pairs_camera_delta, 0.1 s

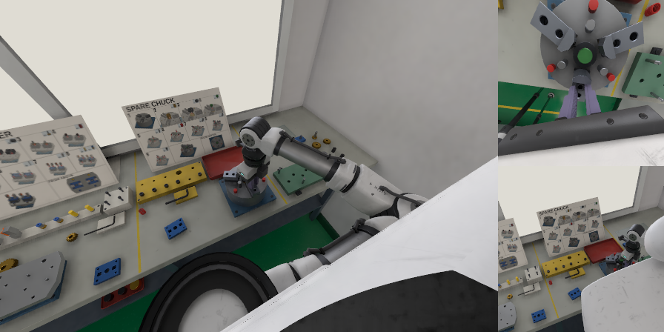R 16 62 598, 0 66 75, 67 -56 49, 15. Base. Head -26 49. Camera 1465, 0 -66 -75

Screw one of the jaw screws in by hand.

position x=+0 y=+0 z=+0 rotation rx=+0.0 ry=+0.7 rz=+0.7 grip=-15 | base forward=+0 left=+0 turn_left=+0.0
